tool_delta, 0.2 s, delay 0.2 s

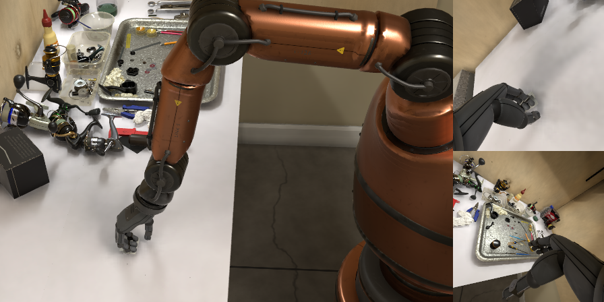R 14 814 1386, 0 100 0, -67 0 74, 81, tips 13 -10 103, 18 89 104, 3 90 105, -11 90 102. L -168 1022 912, 23 97 10, 96 -24 11, 14, tips 14 -32 104, 17 -57 105, 3 -59 104, -11 -60 102. Camera 1038, 0 66 75, 100 0 0

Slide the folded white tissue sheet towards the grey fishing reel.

R501500500 L502502482502499501520t499515500i500494500m500496502r500498500
